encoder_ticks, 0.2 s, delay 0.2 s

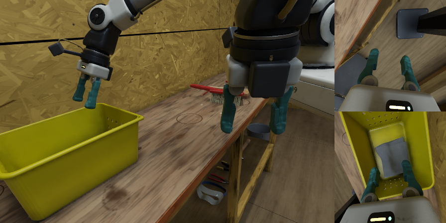R joints -8 54 -21 63 40 47 114, 674 -172 196, 41 19 -89, 63 -76 13, 50. L joints 34 14 48 123 0 48 -95, 379 86 210, -5 -17 -98, -95 30 0, 50. Torso joints 779. Camera 517 316 331, -9 -93 -37, -99 13 -7
1953,2658,1806,2759,2508,2584,3347,50,2440,2206,2596,3451,2046,2595,970,50,779

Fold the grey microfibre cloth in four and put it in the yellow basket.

2016,2811,1833,2580,2533,2590,3342,50,2442,2205,2596,3453,2047,2595,969,50,779
